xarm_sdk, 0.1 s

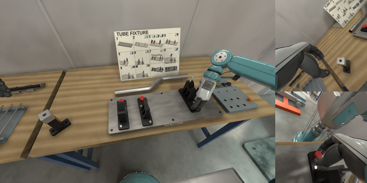R 393 -349 912, 0 1 -100, -68 74 0, 25, tips 15 27 124, 21 67 125, 5 66 125. L 397 360 1098, 0 0 -100, -98 17 0, 47, tips 15 -16 125, 24 -77 126, 6 -78 125. Base. Camera 155 -13 1338, 66 -11 -75, -17 -99 0
right.set_servo_cartesian([393.3, -349.4, 911.6, 179.9, 0.5, -137.5])
right.set_gripper_position(217)
right.move_thumb(15.2, 26.7, 124.4)
right.move_index(21.1, 66.7, 125.5)
right.move_middle(4.5, 65.7, 124.8)
left.set_servo_cartesian([396.6, 360.2, 1097.8, -179.8, -0.1, -99.9])
left.set_gripper_position(412)
left.move_thumb(15.0, -15.9, 124.5)
left.move_index(23.8, -77.4, 125.7)
left.move_middle(6.2, -77.6, 125.1)
base.move(0.0, 0.0, 0.0)

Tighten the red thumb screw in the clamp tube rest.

right.set_servo_cartesian([393.1, -349.8, 911.7, 180.1, -0.2, -143.5])
right.set_gripper_position(60)
right.move_thumb(17.2, 47.7, 117.4)
right.move_index(20.5, 53.9, 121.0)
right.move_middle(4.5, 60.3, 122.8)
left.set_servo_cartesian([396.3, 360.2, 1097.8, -179.8, -0.1, -100.0])
left.set_gripper_position(418)
left.move_thumb(15.2, -15.1, 124.5)
left.move_middle(6.2, -77.7, 125.1)
